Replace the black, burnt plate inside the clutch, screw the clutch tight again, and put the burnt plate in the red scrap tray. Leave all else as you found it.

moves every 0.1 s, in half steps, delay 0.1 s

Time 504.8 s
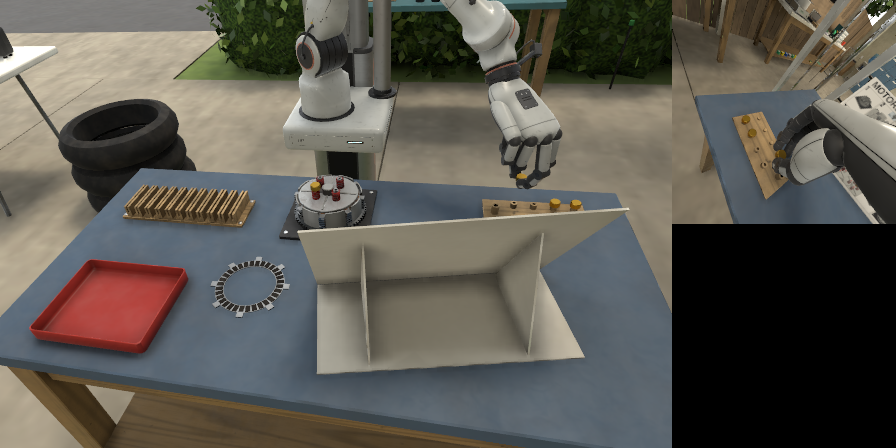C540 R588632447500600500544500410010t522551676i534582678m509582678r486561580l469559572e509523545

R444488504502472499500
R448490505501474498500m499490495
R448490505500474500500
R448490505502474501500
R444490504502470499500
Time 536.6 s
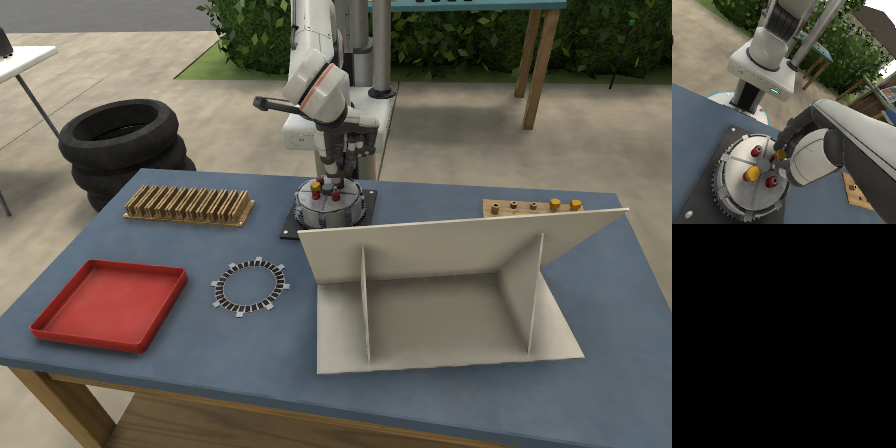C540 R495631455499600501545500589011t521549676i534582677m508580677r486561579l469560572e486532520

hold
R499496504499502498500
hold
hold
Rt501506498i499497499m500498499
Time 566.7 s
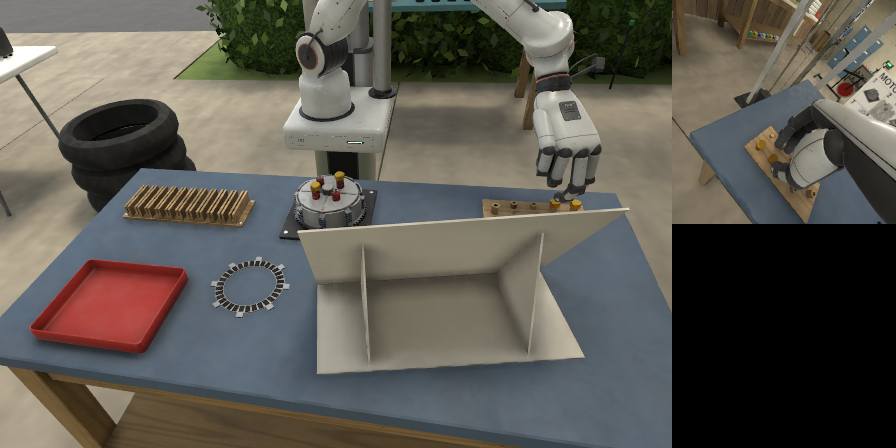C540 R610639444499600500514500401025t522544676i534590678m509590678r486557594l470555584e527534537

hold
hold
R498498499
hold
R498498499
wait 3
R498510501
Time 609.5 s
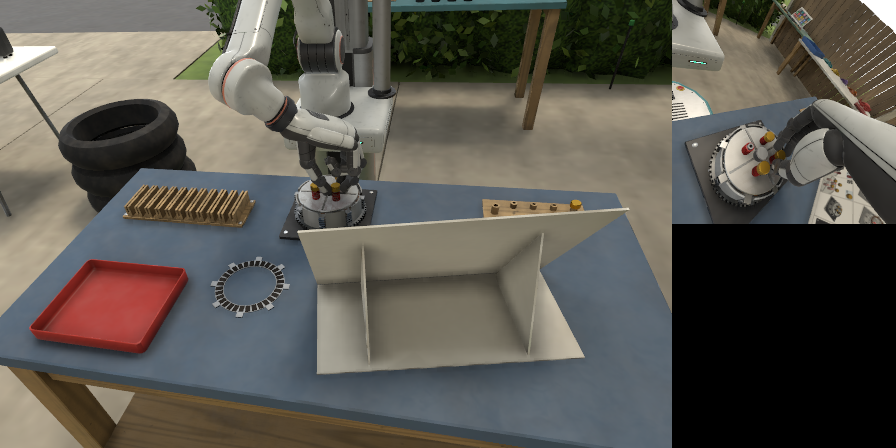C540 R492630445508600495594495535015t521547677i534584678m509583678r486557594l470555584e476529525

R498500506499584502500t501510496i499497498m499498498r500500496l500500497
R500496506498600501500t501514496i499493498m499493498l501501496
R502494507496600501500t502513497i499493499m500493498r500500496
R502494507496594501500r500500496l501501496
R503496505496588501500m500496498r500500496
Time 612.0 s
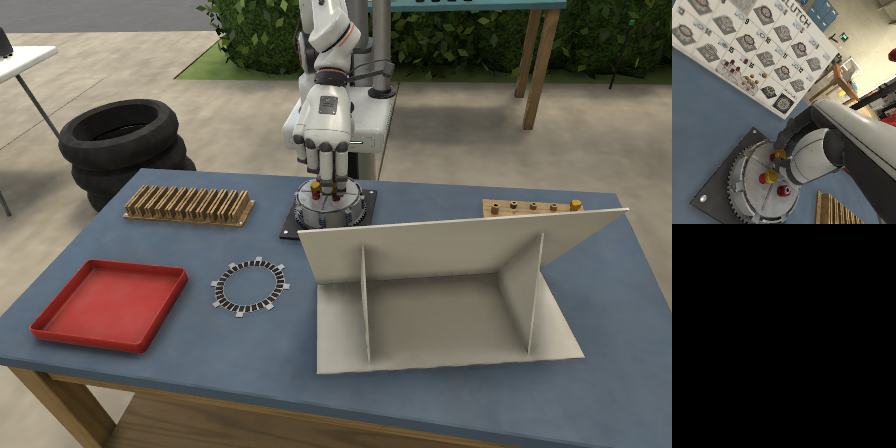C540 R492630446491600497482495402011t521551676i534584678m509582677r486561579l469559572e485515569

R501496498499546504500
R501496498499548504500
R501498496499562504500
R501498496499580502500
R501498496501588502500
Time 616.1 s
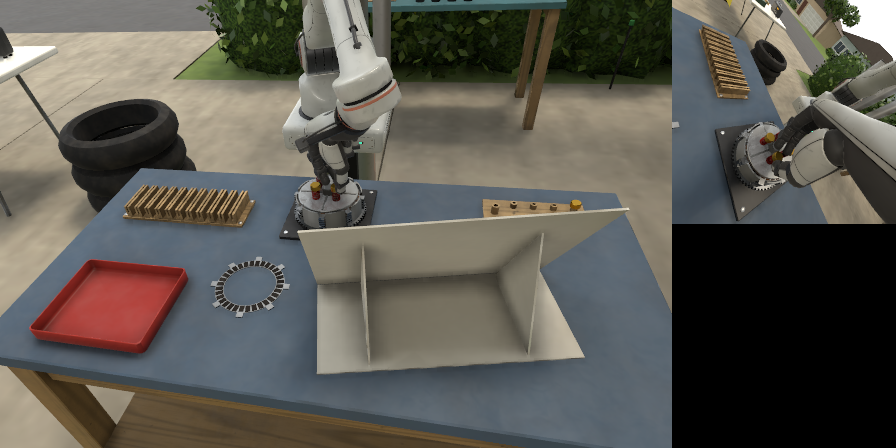C540 R492628444506599512443494582020t521546677i534587677m509587678r486558589l469557578e494541510

R505496506499390502500r500500503l501499505
R505496506499392502500i500500501
R505496506498390501500r500499502
R503498505498392499500
R502496507498396499500
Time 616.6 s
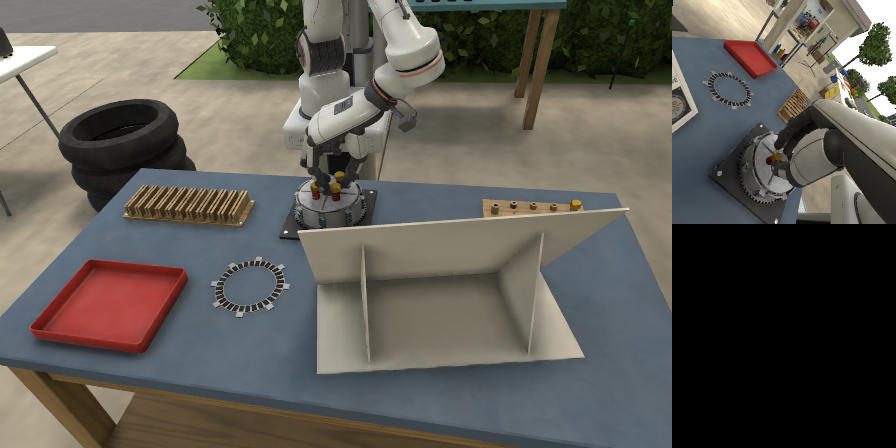C540 R493628445492599511402494484020t521546677i534587678m509587678r486557594l470555584e498524537

R501496509498400499500
R503496509499404498500
R501498509499408498500
R500498508497416497500
R498496508497432497500
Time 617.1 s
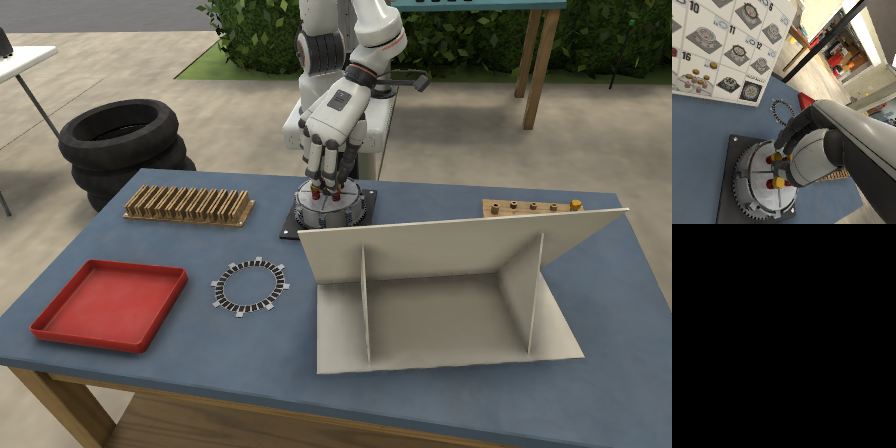C540 R493628445486599502443494418020t521546677i534587678m509587678r486557594l470555584e490517558

R498496506497442497500
R498498506499448496500
R496500505499452496500
R498498501499462498500
R498496501499472498500
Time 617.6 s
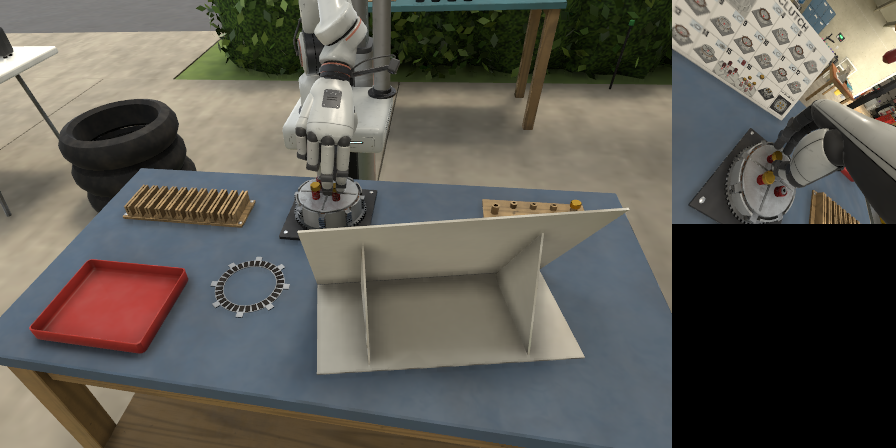C540 R493628446488599496491494401020t522546677i534587678m509587678r486557594l470555584e485515571

R498496501499478498500
R497498503499480498500
R497500503499478498500
R498500501501478498500
R498498501501480498500
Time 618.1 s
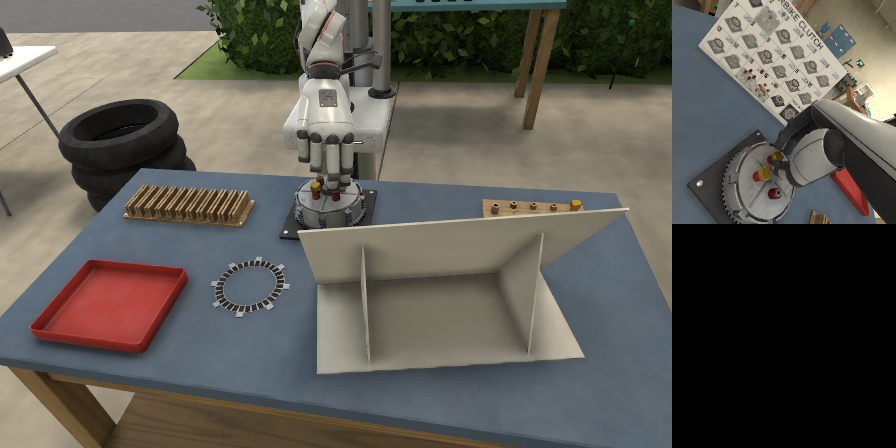C540 R493627446490599492513494401020t521546677i534587678m509587678r486557594l470555584e485515573

R498498501501480498500
R498500501500478500500
R498500501500476500500
R498498501499474498500
R498498501499472498500
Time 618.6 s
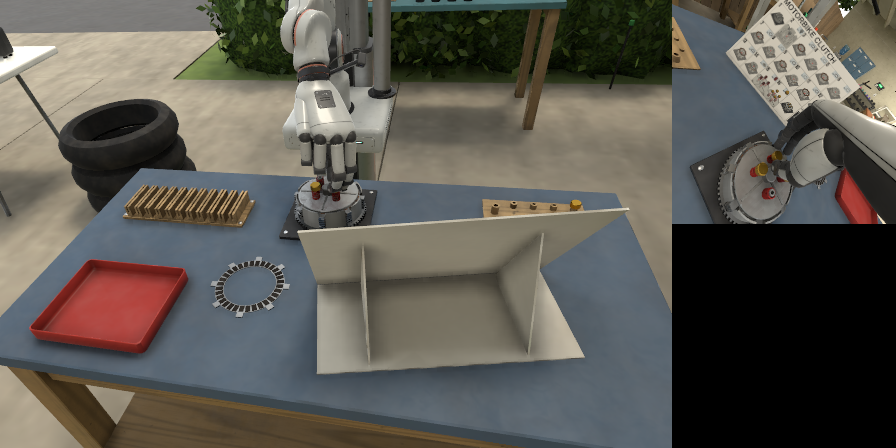C540 R492627446491599491533494406020t522546677i534587678m509587678r486557594l470555584e485515572

R498498501501470498500
R498498501501470498500
R498500501501470498500
R498500501501470498500
R498498501501464498500
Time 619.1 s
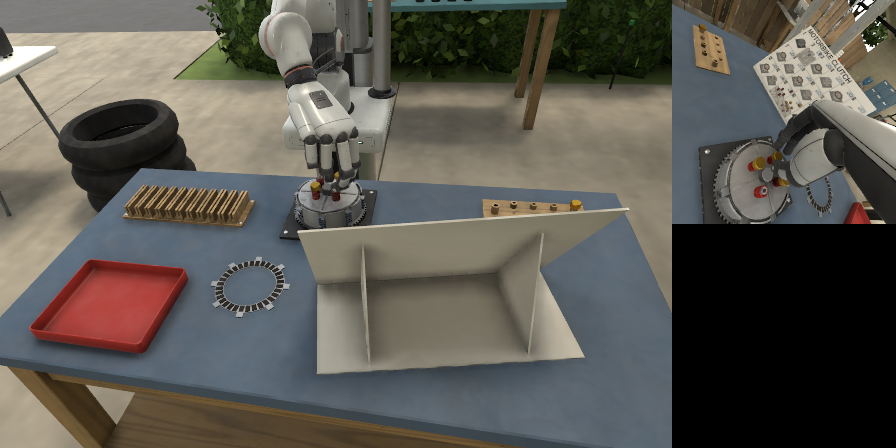C540 R492627446495599489558494419020t521546677i534587678m509587678r486557594l470555584e484515567

R496498501501448498500
R494500500501430498500
R494504500502418499500
R494506498502410499500
R494510498502404499500
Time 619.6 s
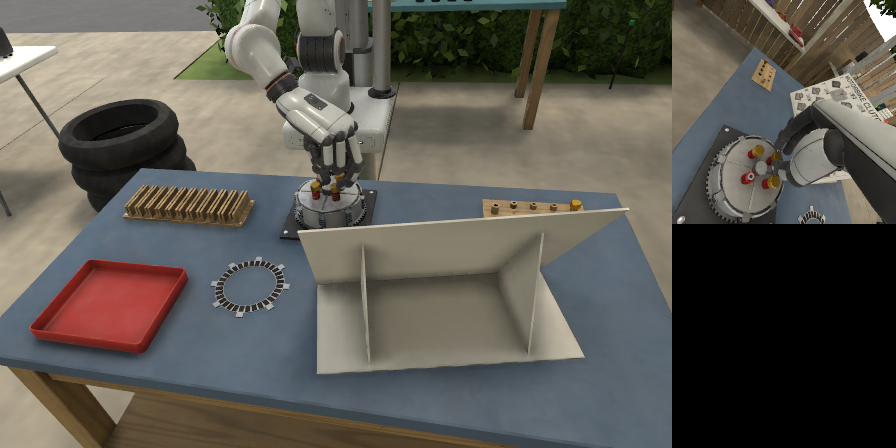C540 R492627445502599487594494466020t521546677i534587678m509587678r486557594l470555584e480518552

R492518498504396499500
R494520498506408500500
R496514499506448500500
hold
R499500504504498501500
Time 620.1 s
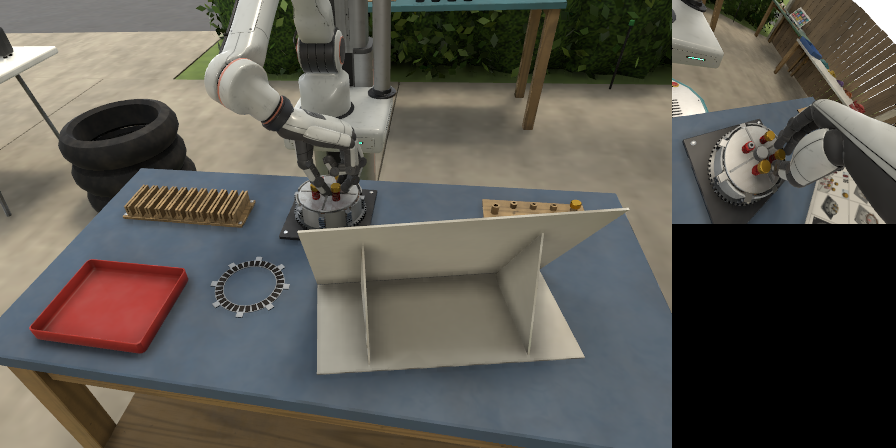C540 R491631445511599492593493536020t521546677i534587678m509587678r486557594l470555584e475528527

hold
hold
Rt500502500i500497500m500497500
R502498501t500507498i500496499m500497499r500500499l500500499
Rt500502500m500498500r500499500l501500500
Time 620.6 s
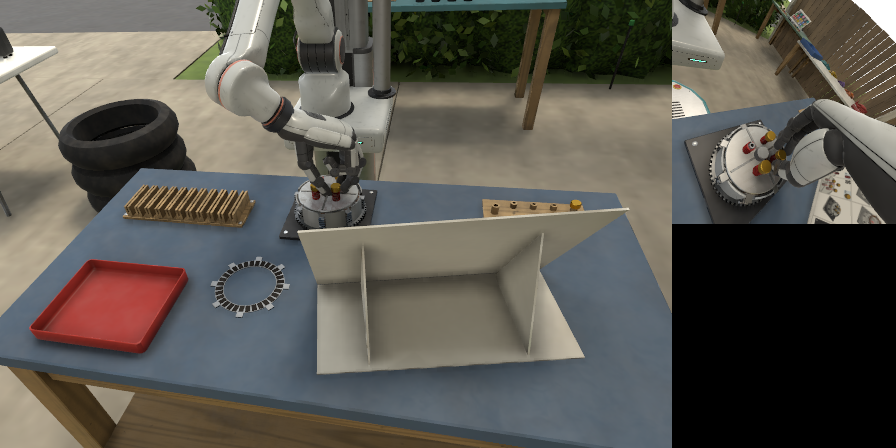C540 R491631445510599493593493536017t522547677i534585678m509586678r486557594l470555584e475529526

Rt500499500i500497500m500501500
Rt500510497i499494498m500496498r500500499l500501499
Rt502522493i498490497m499490496r500500496l500500496
Rt501518494i498492497m499492497r500500496l501501496
R499498502500506500500t502518494i498491497r500500496l501501496
R501498504500538500500t502521493i498489496m500493497r500500496l501501496
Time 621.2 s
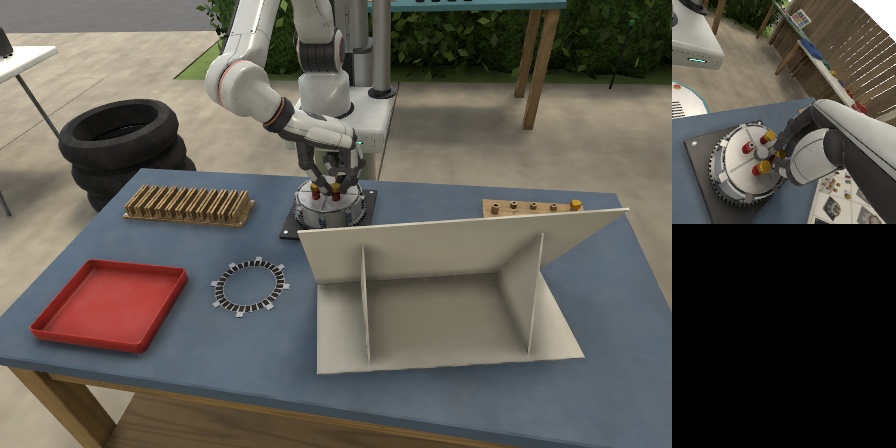C540 R492631445510599493593493535011t522551676i534583678m508582677r486557590l470556580e475529526

R503496505498574501500t502522493m500492497r500501496
R502496507498590501500t502523492i498488496r500501496l500501497
R503496505498594501500t503526490i497487495m500491496r500501496l500501497
R503496505498592501500t503528489i497486495m500490495r499501496l500501497
R505496506496592501500r499501497l500501497
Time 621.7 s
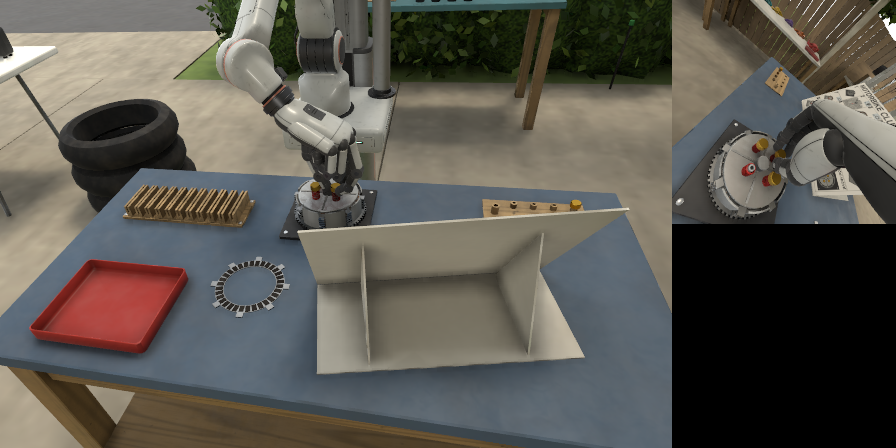C540 R491631445502599490594494465010t521551676i534582678m509582677r486558583l470558575e478520543

R503496503495580503500r499502498l500501498
R503496503495568503500
R504496501495560503500r500502499
R502496501498546501500
R502496501498528501500
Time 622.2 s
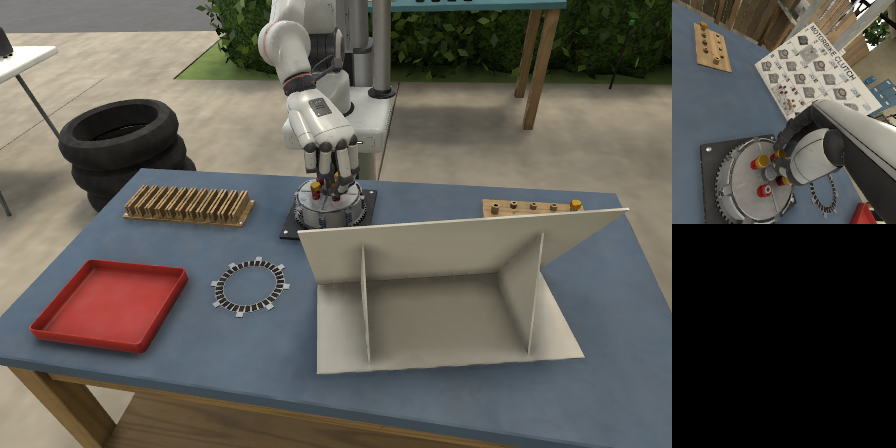C540 R492631446495599490552494415010t521551676i534582678m509582676r486560580l469559572e484516565

R500496500498522501500
R500498500499520502500
R500498500499518502500
R500496500499520502500
R500498500499520502500
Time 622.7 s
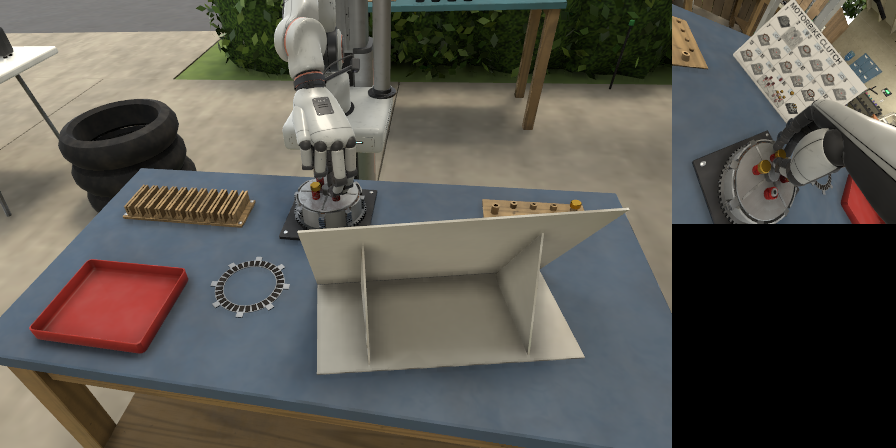C540 R492630446493599491534494406010t521551676i534582678m509582677r486560580l469559572e485515569

R500498500499520502500
R500498500499520502500
R500498500499520502500t505527489m499489495r499501499
R500498500499518502500
R500498500499518502500
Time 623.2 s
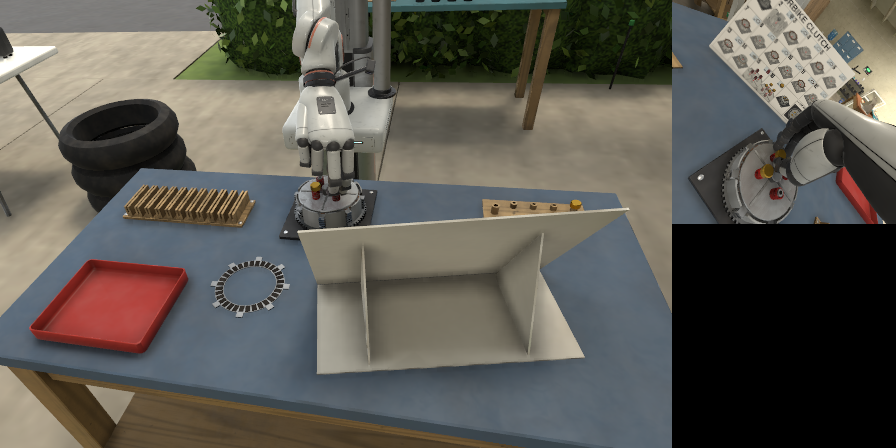C540 R492630446491599492515494401009t521551676i534582678m508582676r485561580l469559572e485515571

R500498500499518502500
R498496499499520502500
R498496499500520500500
R498498499499520502500
R498496499499520502500
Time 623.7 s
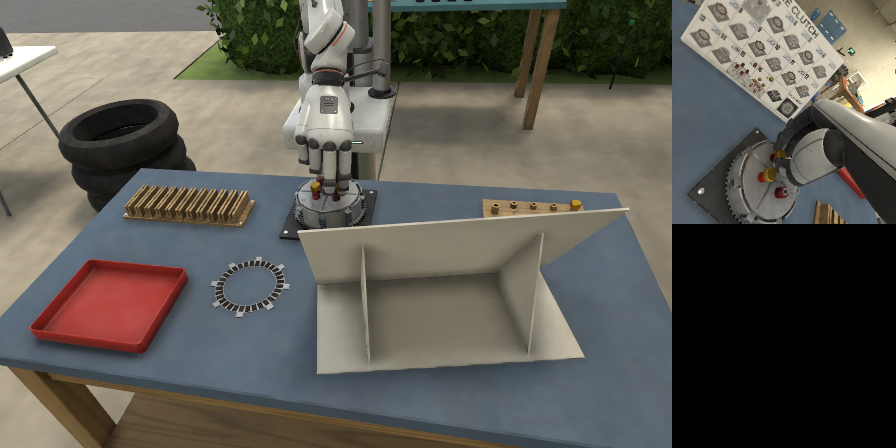C540 R493631446490599494498494400009t522551676i534582678m508582676r485561580l469559572e485515571

R500496500499518502500
R498498499500520500500
R499498498500538500500
R499496498499558502500
R499496498501570504500
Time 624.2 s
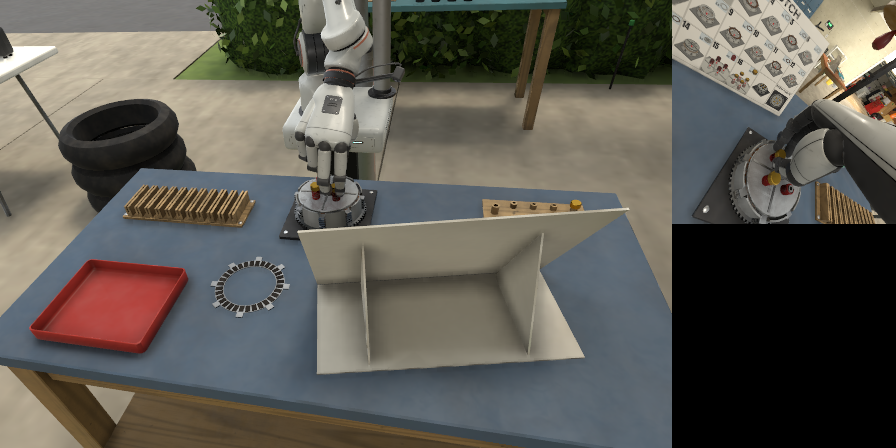C540 R493631446489599497471494405009t522551676i534582678m508582676r485561580l469559572e486515569

R499498496501580502500
R499496496501586502500
R497496495501590502500
R497496497501592502500
R494496498501594502500
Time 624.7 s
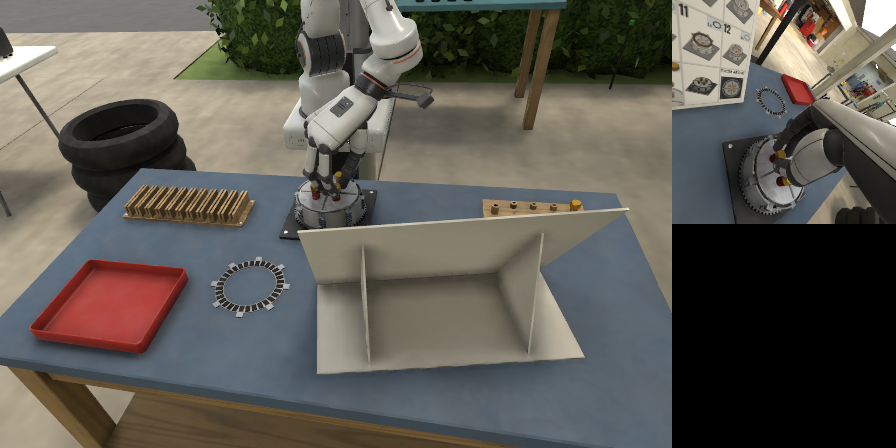C540 R493631445489599505412493452009t519551676i534580677m508582677r485561580l469559572e493519550

R494496498502594501500
R494498500502596501500t511529489i497490496
R493498502502596499500
R495496503502594499500
R494496505502588499500t517529489m500488494
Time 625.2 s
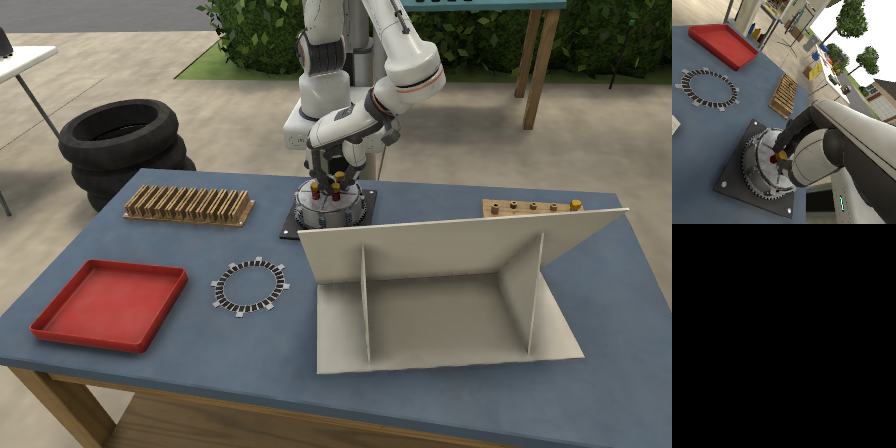C540 R493631444496599511407493536008t512551675i533577676m508583677r485561580l469559572e500530525

R498498508503554497500i498493497m499485493
R500498508503522497500t519528490
hold
hold
R499498504500500500500t521527489m500483492
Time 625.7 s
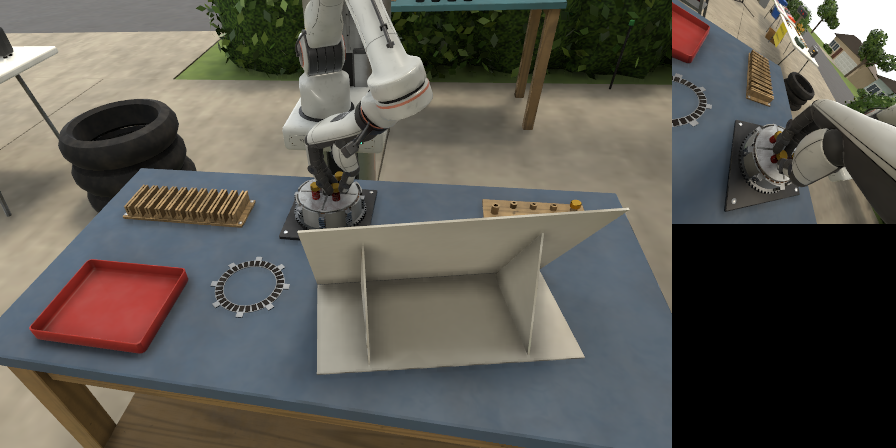C540 R493631444500599512423493564006t513553674i534575676m508585678r485561580l469559572e499538515

hold
R497498503
Rt512526490i497494497
Rt500519493m499481491
R501498504501508498500t492518493i498493497m500487494
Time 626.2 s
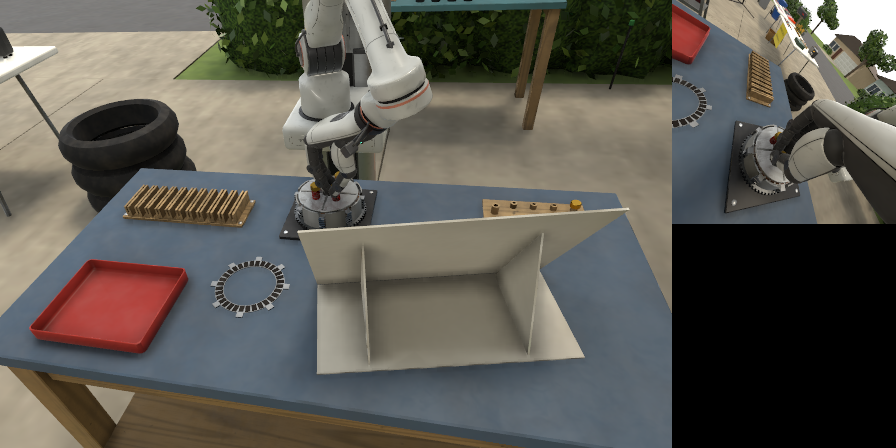C540 R492631444500599512423492563000t533560673i533577676m508584677r485561580l469559572e499538515

R504496507500532500500
R505496510500556500500
R503496511501570498500
R503496509501566496500t494521491i498491497m499484493
R507498511501540496500
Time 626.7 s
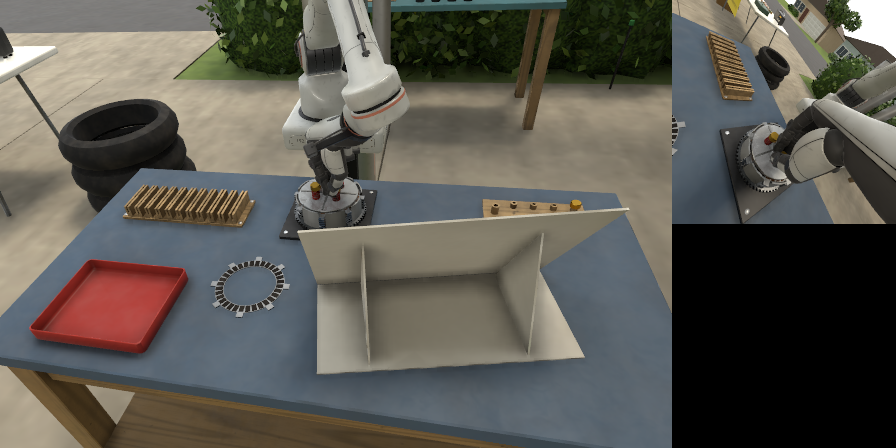C540 R492631444503599510455493589002t529558674i532575675m510586678r485561580l469559572e495542510

Rt497523491i499493498m498482493
R512498510501504496500
Rt499525490m498481492
R499498502500500500500
hold
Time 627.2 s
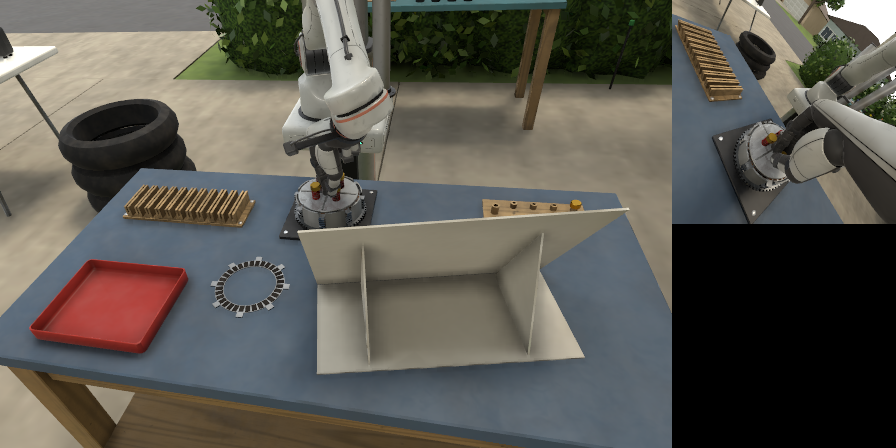C540 R491631444505599509464493593002t529557675i533574676m509586679r485561580l469559572e493543508

Ri498491496
Rt496523490
hold
R499498502500500500500
hold
hold
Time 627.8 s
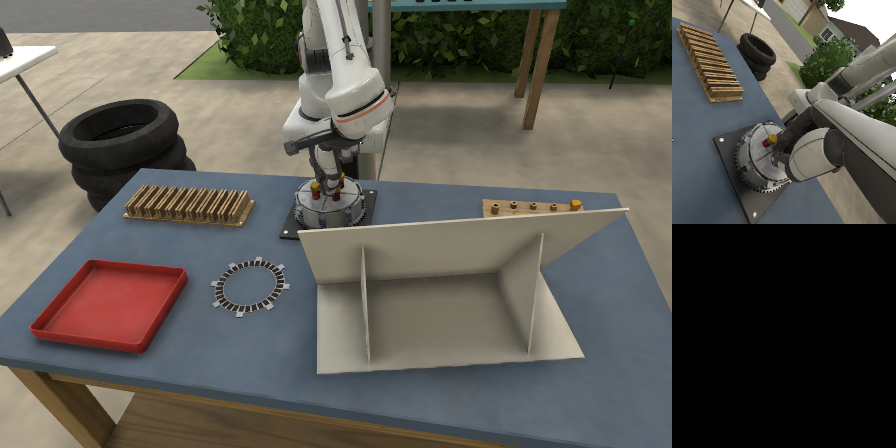C540 R491631444503599509464492593000t529559674i532575676m509585679r485561580l469559572e493543508

hold
R499498502500500500500
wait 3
Rt496522491
Rt495515494i499495498m500487494r500499502l501499502
Rt493500499i500505500m500496497r501496505l501499505
Rt492488502i501512502m500502499r500497511l501497510
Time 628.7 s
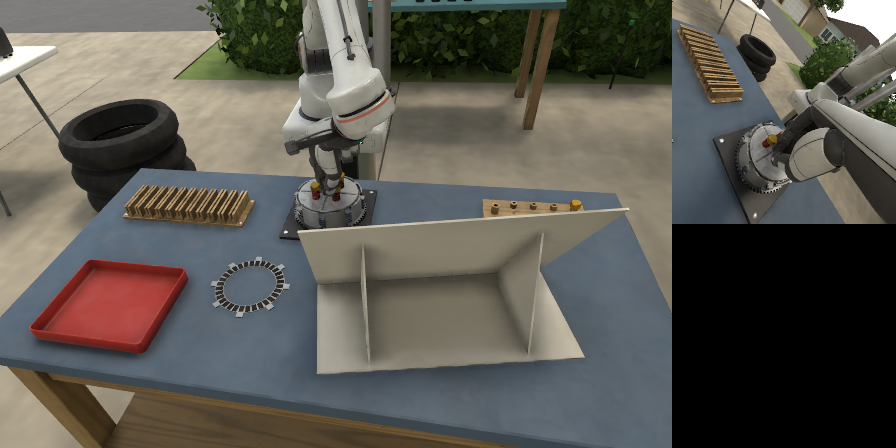C540 R491631444503600510464492593000t529559674i533576676m509585679r485560581l469558573e493543508

Rt492485503i501512502m500503500r500499507l501498506
Rt492485503i502512503m500502500r500500504l500499502
R497500503t497493501i502510502m500501499r500500503l500500503
Rt500499500i502509502l500500503
Rt501502499i502510502r500500503
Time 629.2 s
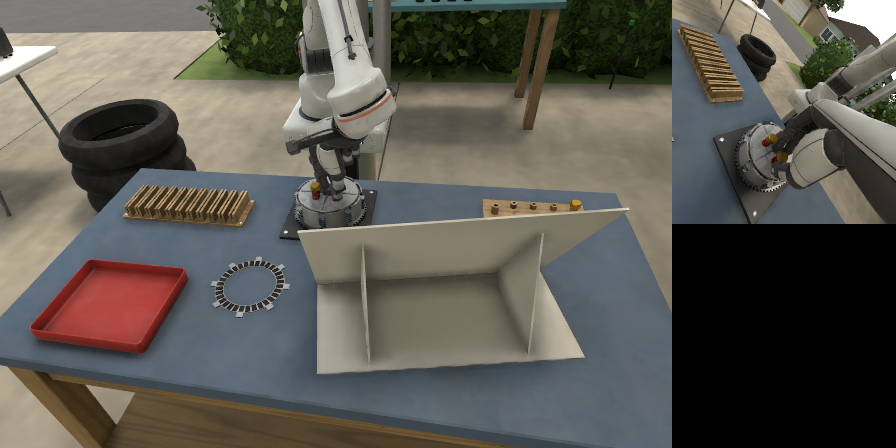C540 R491630444503600509464492593023t520543677i533584677m509589678r486557591l469556583e493543508

Ri502510502m500499500r500500502l501500501
Rt501501500i502511502
hold
Ri502512503
R494498505m500498500
R503488509497502495500i502512503
R514476515493504496500i502512503
R516466515489502501500i501502501
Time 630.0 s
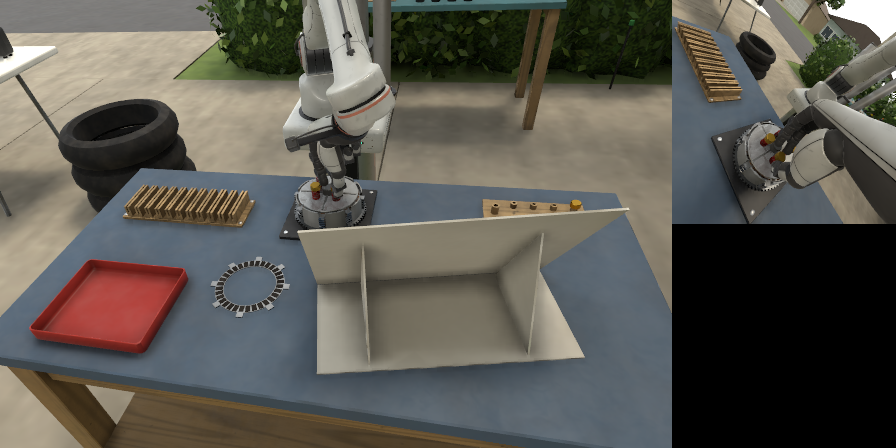C540 R492629444505600508465494593026t521545677i535596680m509588678r486557594l470556584e493542509

R513466512489500503500i499493499m500501500
R506478508491500501500i499491498
R499490504i499494498
hold
hold
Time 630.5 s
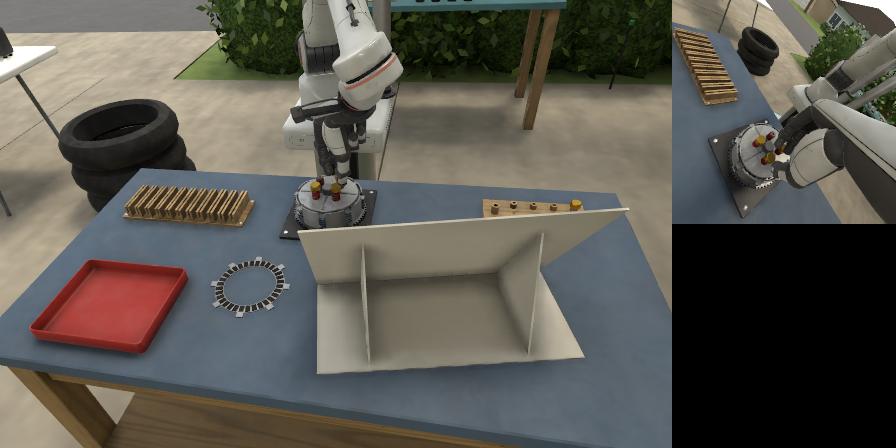C540 R494623446503600501466500594023t521544677i534588678m509588678r486557594l470556584e494536516

R511490504500496500500t500499500i500501500m500501500
R529482502500490500500
R554484502500470500500i500501500m500501500
R573496501500450500500
R592502501500434500500
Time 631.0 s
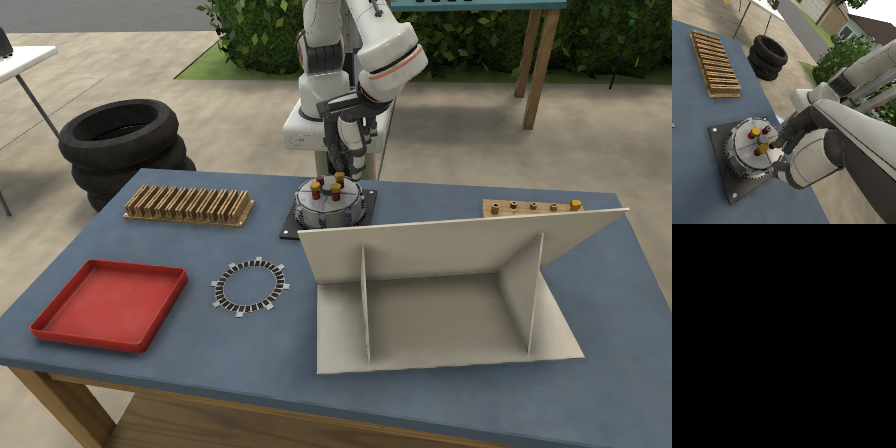C540 R503621445503600501451500587025t521544677i534589678m509589678r486557594l470556584e497536516

R602504502500426500500
R608506504498422499500
R606508503498420499500
R608508502498420499500
R606508501498422499500
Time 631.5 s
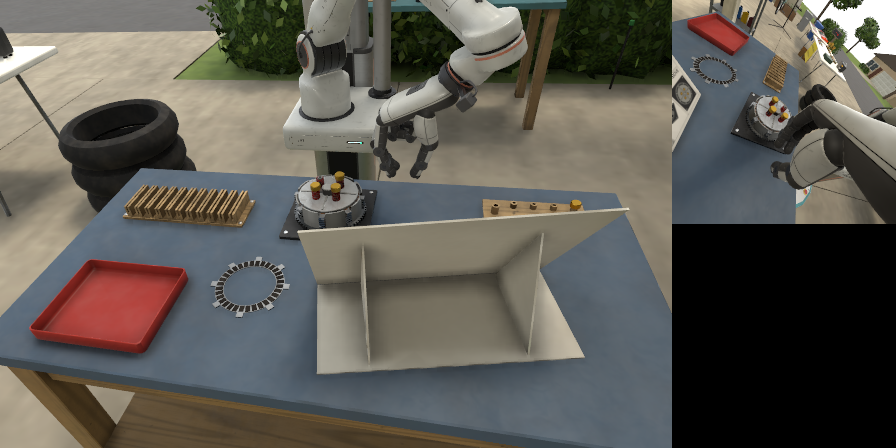C540 R531623445501600503406499534025t521544677i534589678m509590678r486557594l470556584e512535523

R608508502497420497500
R608508502497420495500
R608508502497420495500
R604508501497422497500
R604508501497422495500
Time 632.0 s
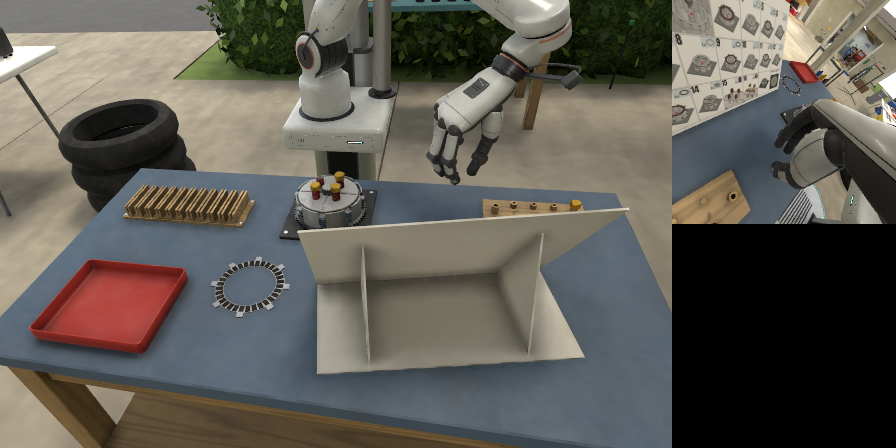C540 R561626444499600503408500460025t521544677i534589678m509590678r486557594l470556584e521534532

R608508502497420495500
R606506501497422495500
R608508502498420493500
R604508501498422493500
R607508499500420494500
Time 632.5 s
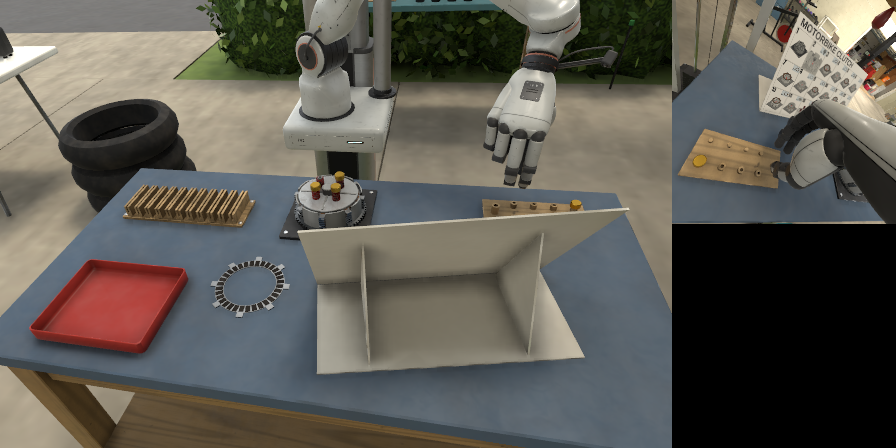C540 R593629443498600501466501406025t521544677i534589678m509590678r486557594l470556584e525532539

R607508499500422494500
R601508497498430493500
R586514499498458493500
R567524500
R540534500
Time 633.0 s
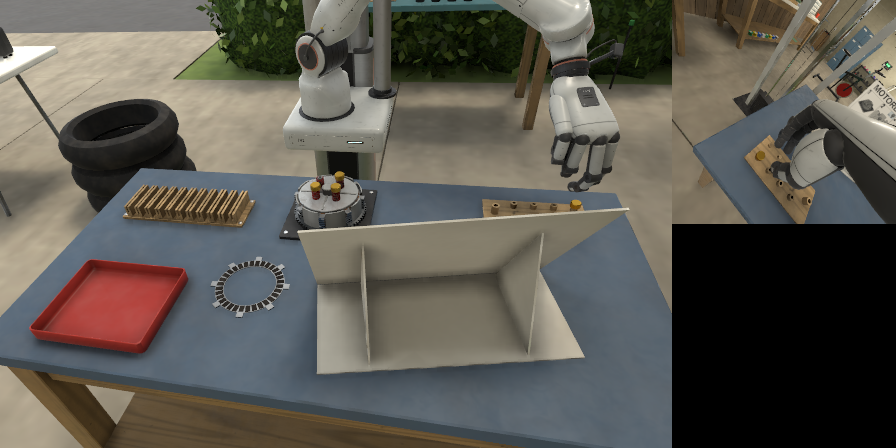C540 R617633442498600501515501401025t521544677i534589678m509590678r486557594l470556584e529536536

R513534500
R499520498
hold
R496498501
R498498501501500498500
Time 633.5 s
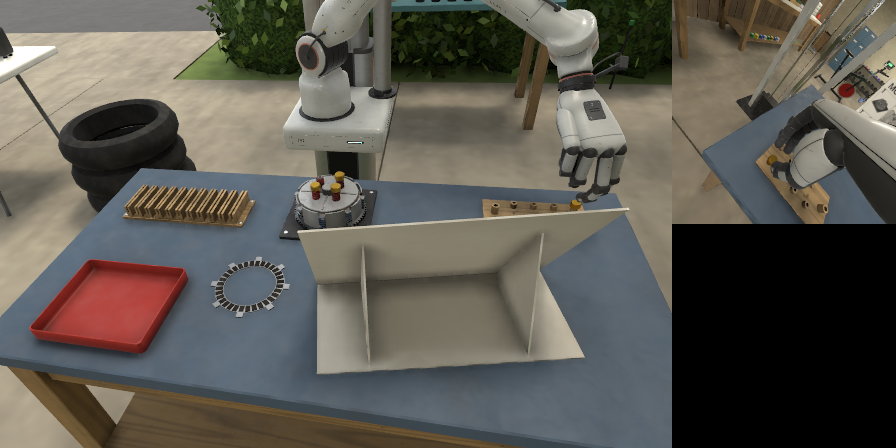C540 R620639442500600500514500401025t521544677i534589678m509590678r486557594l470556584e533540534

hold
R498498501
R498502501
R498510501
R496520499
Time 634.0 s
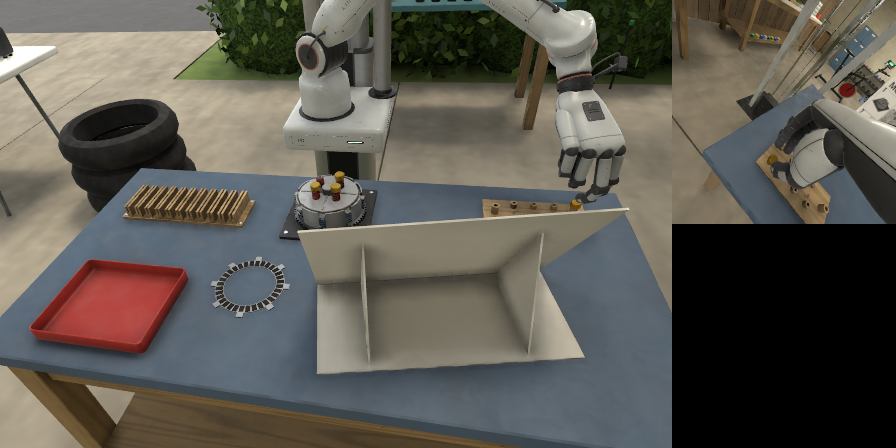C540 R620639442500600501514501401025t521544677i534589678m509590678r486557594l470556584e533540534

R496526501
R498526501
R499524502
R499524502
R498514501
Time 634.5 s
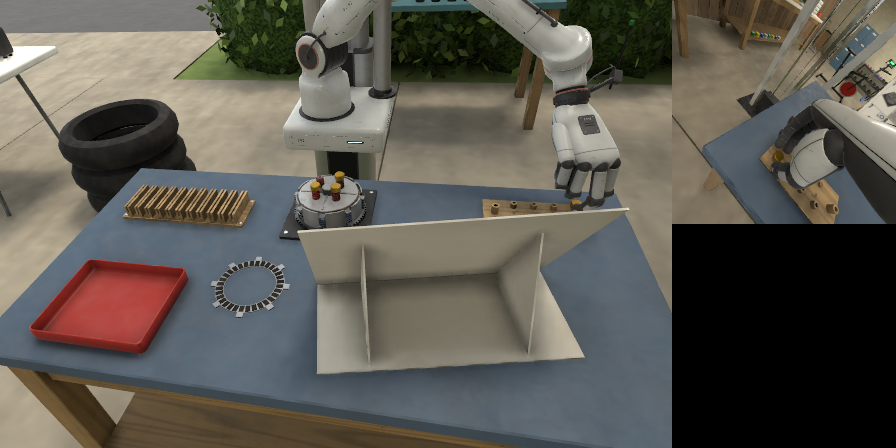C540 R620646442500600501514501401025t521544677i534589678m509590678r486557594l470556584e535542533

hold
R498496501498500499500
Rt500503500i500498500m500497500
Rt500506500i500496500m500495500
Ri500495500m500495500
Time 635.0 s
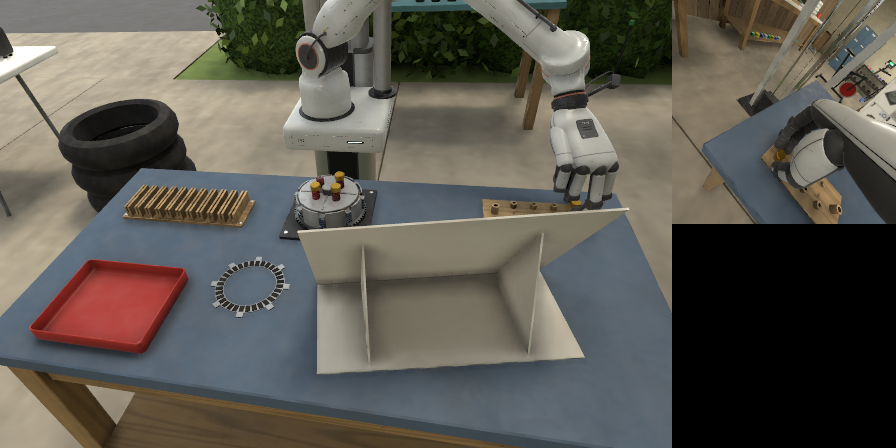C540 R620648442500600500514500401022t521545677i534588678m509588678r486557594l470556584e535542533

Rt500505500i500495500m500495500
Rt500500499i500495500m500495500
Ri500495500m500499500
Rt500505499i499499500m500498499
Rt501514497i499498499m500496498r500500497l500500498
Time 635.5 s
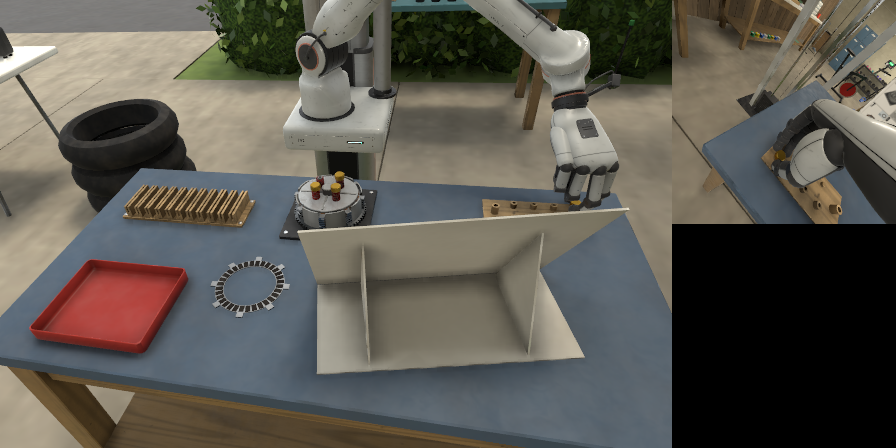C540 R620648442500600500514500401014t521547676i534582678m509583678r486557594l470556584e535542533

Rt501516496i499496498m500494497r500500496l501500496
Rt501513496r500500496
Ri499494497r500500496l501501496
Rr500500496l501501496
Rt501513496m499494497r500501496
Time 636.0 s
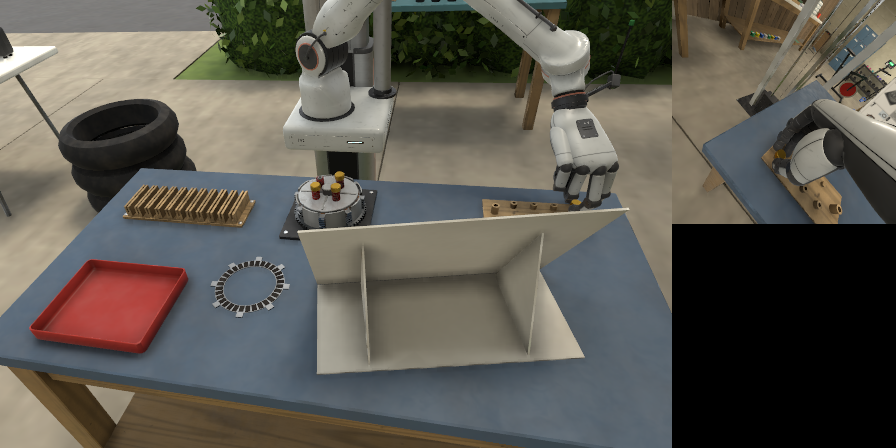C540 R620648442500600500514500401011t521550676i534582678m509582678r486557588l470556579e535542533

Rr500501496l500501497
Rt501514496r500501496l500501497
Ri498494499r500501496l500501497
Rl500501497
Rt501515496i498492498m500493498r499502498
